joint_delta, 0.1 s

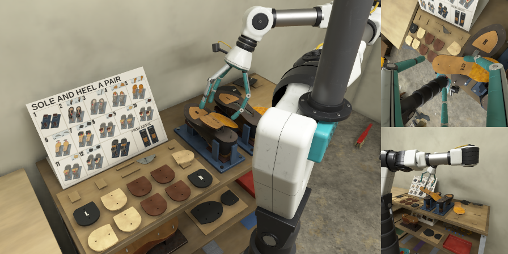R joints 69 103 -65 136 -69 64 -40, 317 -238 238, 19 44 -88, -29 -83 -48, 116, tips 0 -65 200, 56 32 199, -56 32 199. Torso joints 363. Base. Camera -67 510 823, 42 -66 -62, -84 -54 0

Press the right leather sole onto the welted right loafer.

R493578419455580428378501t500500500i500500500m500500500 B500500500
